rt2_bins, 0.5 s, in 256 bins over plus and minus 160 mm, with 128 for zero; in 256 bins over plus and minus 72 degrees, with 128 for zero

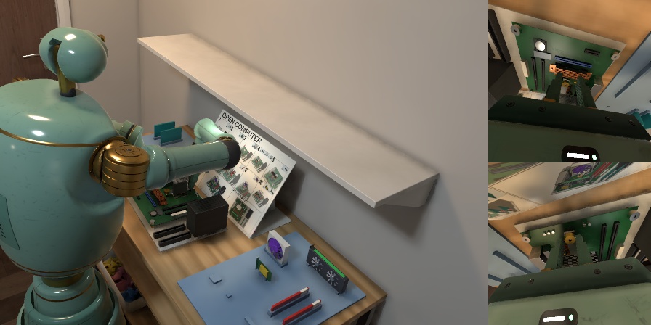R 486 -29 61, -27 8 -96, -28 -96 0, 24. L 338 12 102, 28 -9 -96, 28 96 -1, 27. Base. Camera -404 -942 964, 68 51 -53, 66 -75 11

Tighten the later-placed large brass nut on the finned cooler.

0 134 124 128 128 128 128 200 128 128 128 128 128 128 193 128 128 128
